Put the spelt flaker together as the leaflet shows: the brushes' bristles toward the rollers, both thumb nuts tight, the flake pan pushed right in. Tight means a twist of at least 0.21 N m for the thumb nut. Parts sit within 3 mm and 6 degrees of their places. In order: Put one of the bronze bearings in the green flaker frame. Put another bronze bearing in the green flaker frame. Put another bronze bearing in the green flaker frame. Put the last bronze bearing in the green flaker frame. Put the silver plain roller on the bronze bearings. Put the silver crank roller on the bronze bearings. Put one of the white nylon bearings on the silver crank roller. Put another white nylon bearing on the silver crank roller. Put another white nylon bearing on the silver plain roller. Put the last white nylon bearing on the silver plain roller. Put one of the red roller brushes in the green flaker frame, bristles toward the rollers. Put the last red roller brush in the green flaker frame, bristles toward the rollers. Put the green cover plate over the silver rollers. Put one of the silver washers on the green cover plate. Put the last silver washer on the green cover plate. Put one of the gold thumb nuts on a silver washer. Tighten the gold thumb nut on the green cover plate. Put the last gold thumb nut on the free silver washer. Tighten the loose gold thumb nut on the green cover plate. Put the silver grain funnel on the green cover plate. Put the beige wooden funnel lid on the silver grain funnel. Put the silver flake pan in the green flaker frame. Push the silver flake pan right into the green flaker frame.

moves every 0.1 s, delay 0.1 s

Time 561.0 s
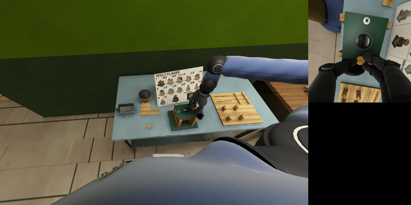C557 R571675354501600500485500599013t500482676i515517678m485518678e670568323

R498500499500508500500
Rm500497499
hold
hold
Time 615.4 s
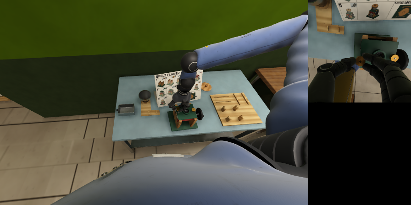C557 R541668350500600499599500513017t500479676i515519678m485519678e639543360

R508502501
R505503500
R502503499
R500502499
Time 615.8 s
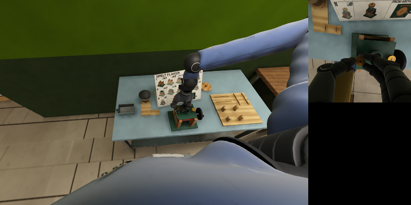C557 R544669351500600499599500513017t500479676i515519678m485519678e643544357

R500501499
hold
R499500498
hold
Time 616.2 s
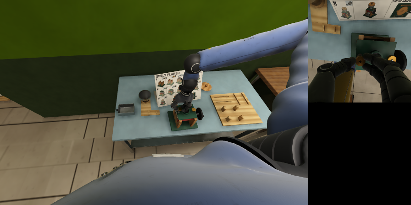C557 R544670351500600500599500513017t500479676i515519678m485519678e643545357

hold
R499498499
R499499499
R498501499
R498503499
R498503499
